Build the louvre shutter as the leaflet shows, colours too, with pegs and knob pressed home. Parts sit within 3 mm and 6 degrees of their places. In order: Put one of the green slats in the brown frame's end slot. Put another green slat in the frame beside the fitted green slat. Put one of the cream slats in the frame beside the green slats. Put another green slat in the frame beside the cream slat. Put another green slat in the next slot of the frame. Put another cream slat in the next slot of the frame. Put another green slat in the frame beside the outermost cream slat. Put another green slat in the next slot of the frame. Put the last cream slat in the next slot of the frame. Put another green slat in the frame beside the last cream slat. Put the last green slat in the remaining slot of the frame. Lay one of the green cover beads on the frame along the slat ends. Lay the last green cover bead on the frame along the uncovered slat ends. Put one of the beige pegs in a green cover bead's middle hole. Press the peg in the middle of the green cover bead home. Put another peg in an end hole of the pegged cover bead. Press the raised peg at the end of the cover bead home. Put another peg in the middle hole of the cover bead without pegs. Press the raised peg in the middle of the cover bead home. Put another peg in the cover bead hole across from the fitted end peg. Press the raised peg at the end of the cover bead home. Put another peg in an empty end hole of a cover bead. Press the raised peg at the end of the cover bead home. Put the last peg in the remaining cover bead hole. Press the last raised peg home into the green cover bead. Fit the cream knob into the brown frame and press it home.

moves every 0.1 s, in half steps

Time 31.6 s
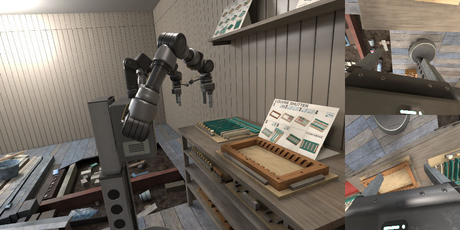C514 R541559529500600500490500600110e497477472 L501573633500600500510500401110e439494641

hold
R500496500 L500496500
R500484500e500484500 L500484500e500484500
R500468500e500468500 L500468500e500468500
R498452500e500454500 L500452498e500454500
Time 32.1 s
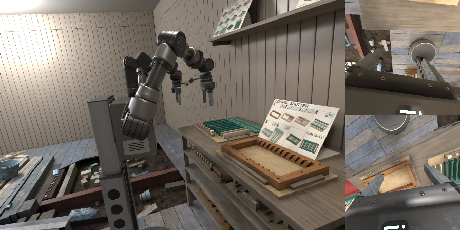C514 R541556530500600500490500600110e497475473 L501570633500600500510500400110e439491641

R498444498e496450500 L498442498e498448496
R500442498e496450500 L500442498e498446496
R500448498e498452500 L500448500e500450498
R500454500e500454500 L500456500e500454500
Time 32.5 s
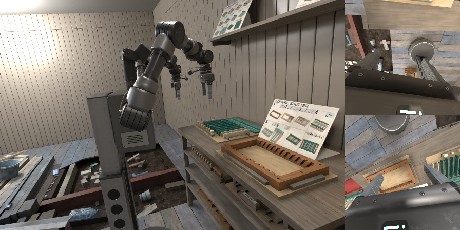C514 R540545529500600500490500600110e497465472 L501559633500600500510500400110e439481641

R500456500e500454500 L500456500e500456500
R500454500e500454500 L500454500e500454500
R500456500e502454500 L500454498e500456502
R500454500e500454500 L500452498e500454500
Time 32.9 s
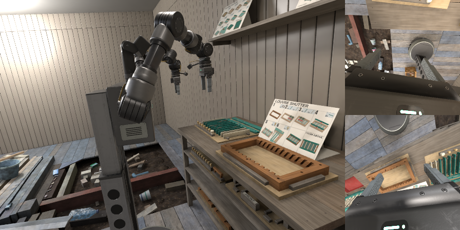C514 R541537529500600500490500600110e497456472 L501550633500600500510500400110e439472641

R500458500e502456500 L500458498e500456502
R500468498e504458500 L500468500e501462506
R500484498e506474501
R500496500
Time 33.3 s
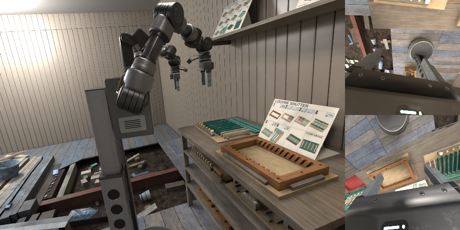C514 R541530529500600500490500600110e497448473 L501544633500600500510500401110e439465642

hold
hold
hold
hold
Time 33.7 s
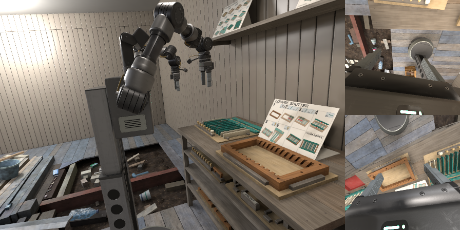C514 R541531530500600500490500600110e498449473 L501544633500600500510500400110e439465642

B501500502
B502500508
B505500518
B508500528
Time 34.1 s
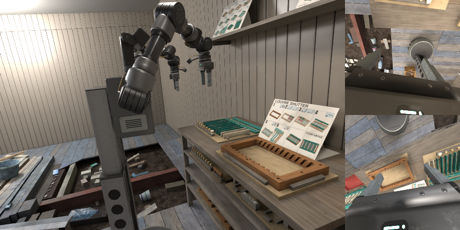C514 R541531532500600500488500599110e499449474 L499544634500600500512500401110e437465642

L498500502 B511500537
R500500504 B513501546
L498500502 B515501554
B517501560
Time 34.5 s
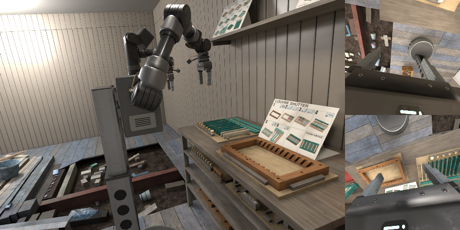C514 R541531545500600500477500597110e507449484 L488544642500600500523500403110e424465642

B520501567
B521501573
L500500502 B522502578
B523502582
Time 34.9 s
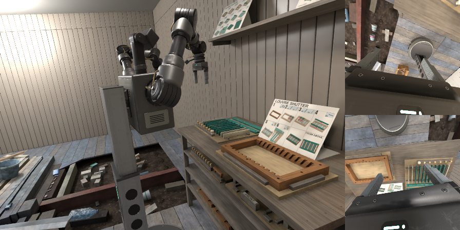C514 R539531567500600500458500591110e518449503 L468544652500600500542500409110e403465640

B524502582
B525502584
B524502583
R500500500 B524502583
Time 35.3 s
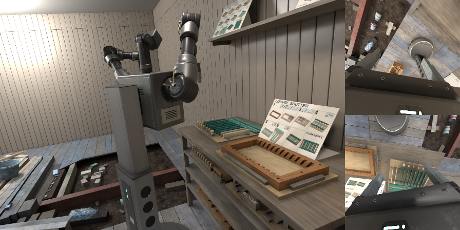C514 R527531598500600500435500576110e525449526 L436544660500600500565500424110e380465631

B524502580
B523502578
B521502574
B519502567
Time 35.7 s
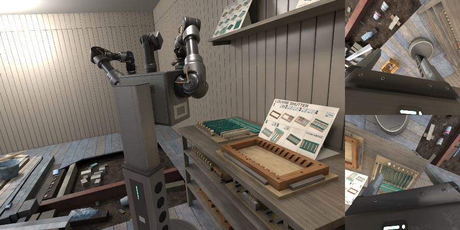C514 R512531620500600500419500559110e526449549 L409544659500600500581500441110e361465619

R500498496 B518501560
B516501553
L504498498 B513501547
B511501539
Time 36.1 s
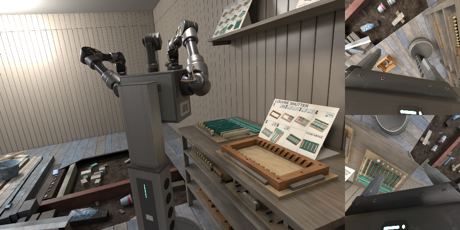C514 R499531633500600500411500545110e524449566 L391544655500600500589500455110e350465608

B508501528
B505501519
R504500498 L502498500 B502501510
L504498498
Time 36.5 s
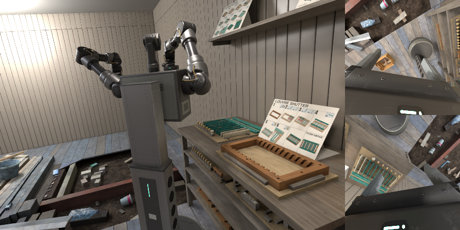C514 R493531637500600500408500540110e522449571 L384544653500600500592500460110e346465603

hold
R502500498
hold
hold
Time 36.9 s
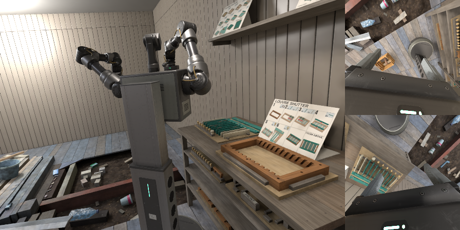C514 R494531637500600500408500540110e522449571 L384544653500600500592500460110e347465603

hold
hold
hold
R508504499500506500497 B500500500
R514510497500514500500
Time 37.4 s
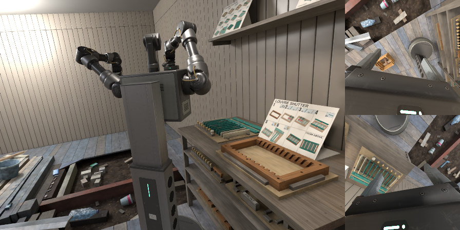C514 R494531637500600500408500540110e523449571 L384544653500600500592500460110e347465603

R524520496500526500489
R533524493500534500483
R539530494500540500500
R541530492500542500492
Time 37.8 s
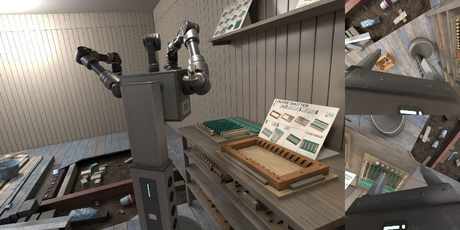C514 R500535636500600500419500559090e528449573 L384544653500600500592500460110e346465603

R541530492500542500500e545510515
R539528494500542500491
R537528494500542500500
R537528494500542500492
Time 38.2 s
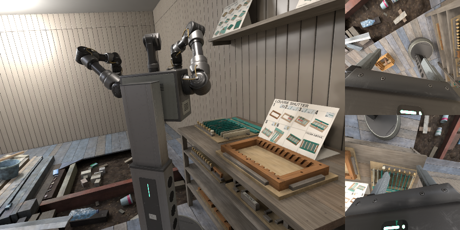C514 R507541635500600500439500579073e537451575 L384544653500600500592500460110e346465603

R537528494500542500500
R537526494500542500491
R535528493500542498500
R535526493500542498492
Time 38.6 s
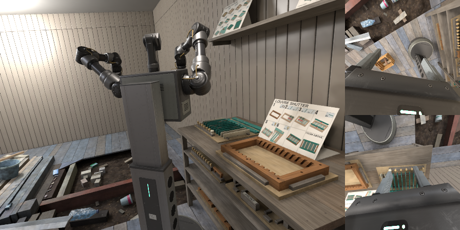C514 R514546633500600500464500593056e544454577 L384544653500600500592500460110e346465603

R535526493500542500500
R535526493500542500492
R533526493500542500500
R533526495500542500491
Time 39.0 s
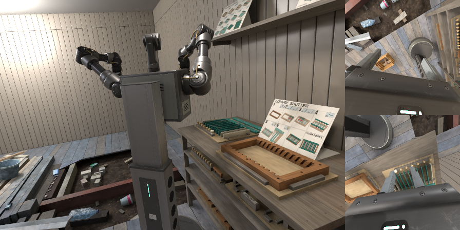C514 R521552632500600500492500600040e551456578 L384544653500600500592500460110e346465603

R533524495500542500500
R533524493500542500500
R539530492500542500500
R547536491500542500500
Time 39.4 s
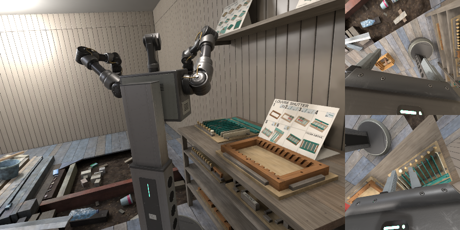C514 R527557631500600500520500598031e558460579 L384544653500600500592500460110e346465603

R551540491500542500500e550532507
R553538491500542500500e556536506
R549538491500542500500
R549536493500542498500
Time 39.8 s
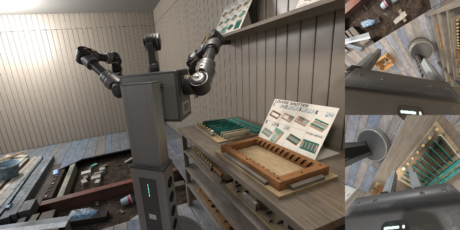C514 R537564630499600500547500588031e568466580 L384544653500600500592500460110e346465603

R545536492500542498500
R545534492500540500500e546536501
R543534492500540500500e552544499
R543532492500542500500
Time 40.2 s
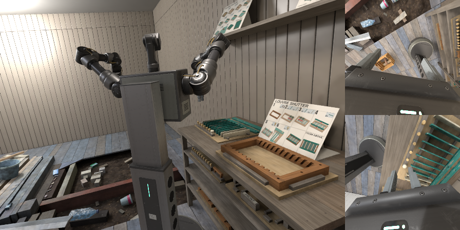C514 R546571628500600500569500572031e577473580 L384544653500600500592500460110e346465603

R541532492500542500500
R539530492500542500500
R539530492500542498500
R539530492500542500500
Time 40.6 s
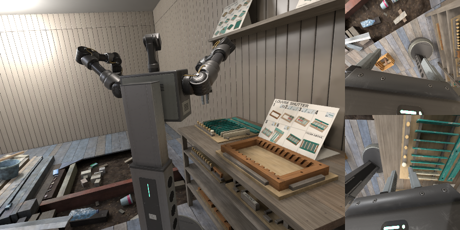C514 R554577627500600500587500549031e584479580 L384544653500600500592500460110e347465603

R539532494500542500500
R541532494500542500500e541544494
R541532494500542500500
R541530494500542500500
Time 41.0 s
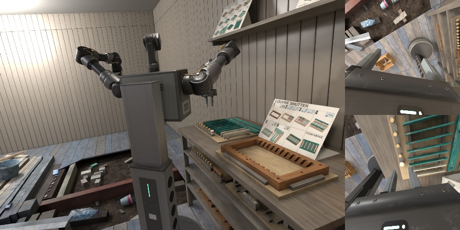C514 R561583626500600500597500523031e591486578 L384544653500600500592500460110e346465603

R541530494500542500500
R539530492500542498500
R539530492500542498500
R539530492500542500500
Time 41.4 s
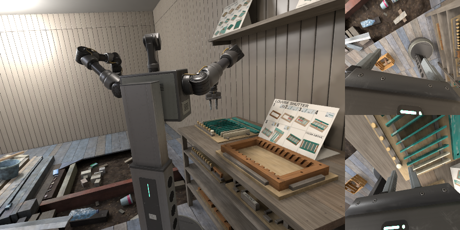C514 R569589625500600500600500495031e596492576 L384544653500600500592500460110e346465603

R541530494500542500500
R541532494500542500500
R539530494500542500500
R539530494500542500500
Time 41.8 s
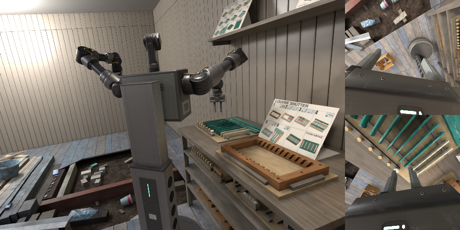C514 R577595623500600500594500467031e600498574 L384544653500600500592500460110e346465603

R539530492500542500500
R539532492500540500500e526540482
R541530494500542498500e524542484
R541530494500542498500e520536486
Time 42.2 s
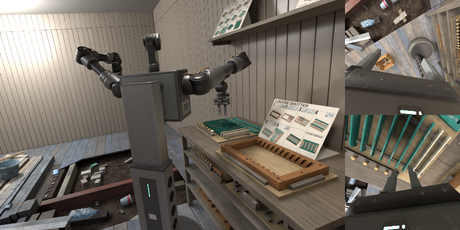C514 R585601622500600500581500442031e605505571 L384544653500600500592500460110e347465603

R539530494500542500500e518528486
R539532492500542500500e515528487
R539532492500542500500e516526485
R541530492500542498500
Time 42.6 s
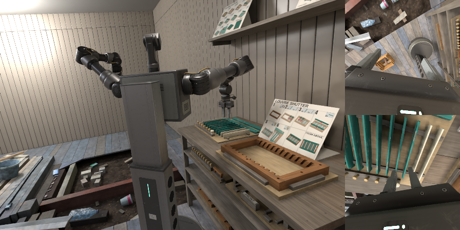C514 R591607621500600500564500424031e608510569 L384544653500600500592500460110e347465603

R541530494500542498500
R539530494500542500500
R537532494500540500500
R533530495502536500500
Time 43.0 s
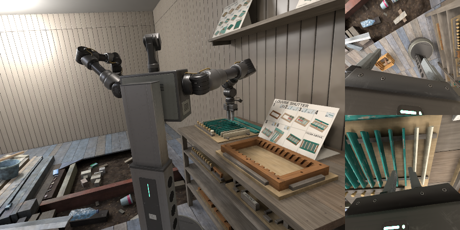C514 R599613620500600499540500409031e610516567 L384544653500600500592500460110e347465603

R524530496500528500500
R516528498500516500500
R508526499500506500500
R504522498
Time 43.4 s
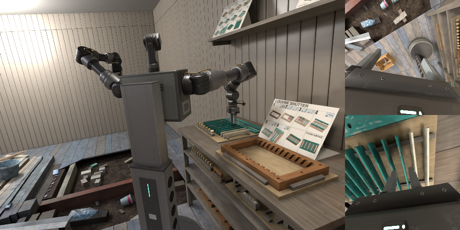C514 R604619619499600500525500403031e611520566 L384544653500600500592500460110e347465603

R500516498
R500508500
hold
hold
hold
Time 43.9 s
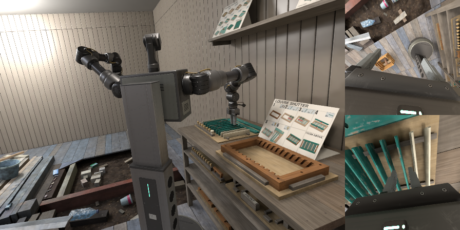C514 R604621619499600500525500403031e611521566 L384544653500600500592500460110e347465603

R500516500
R500532498
R500544498
R500544498
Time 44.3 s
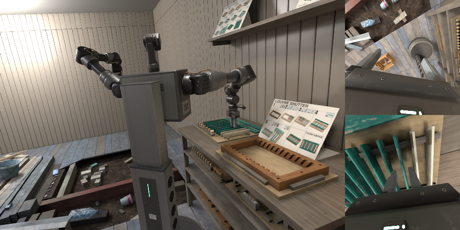C514 R604627619499600500525500403031e610525567 L384544653500600500592500460110e347465603

R500536500
R500526500
R500514500
hold
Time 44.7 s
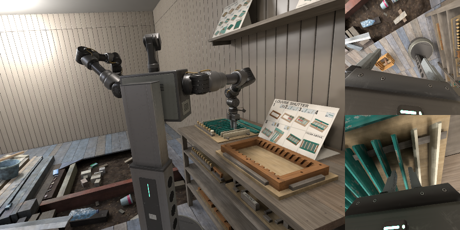C514 R604632619499600500525500403031e610529568 L384544653500600500592500460110e347465603

hold
R500498500500500498469
hold
hold
hold
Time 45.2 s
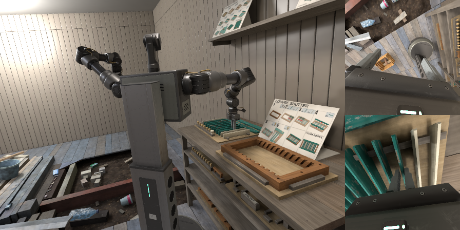C514 R604632619500600500525500403008e610528568 L384544653500600500592500460110e347465603

hold
hold
R500496500
R500478500e502480498 Le500500500
R500454500e507466493
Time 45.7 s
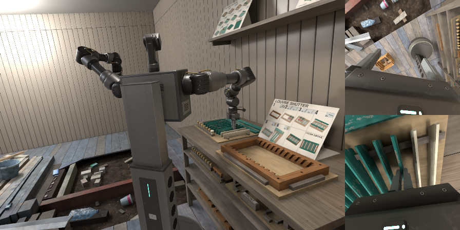C514 R604629619500600500525500403007e610527568 L384544653500600500592500460110e347465603

R500428498e510448485
R501416492
R503428474502500502500
R505456454
